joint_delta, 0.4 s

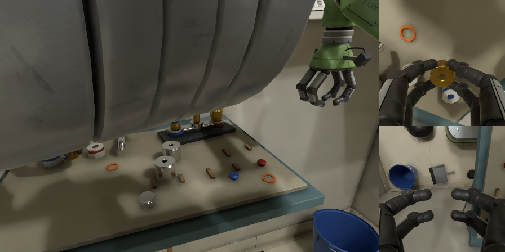R joints 13 -37 90 59 120 147 18, 425 -277 138, 0 0 -100, 0 100 0, 26, tips 19 -21 131, 18 21 131, -18 21 130, -18 -21 130. L joints 21 -8 64 48 48 -132 -30, 496 358 75, 0 1 -100, -54 84 0, 15, tips 19 16 145, 18 -15 146, -18 -15 145, -18 16 145. Torso joints 788. Base. Camera -35 187 336, 89 -21 -41, -24 -97 -3

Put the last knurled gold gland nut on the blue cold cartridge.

Rt500499500i500501500m500500500r500500500 L420487600410503501889485t499483492i500525488m500524489r500474487 B500500500
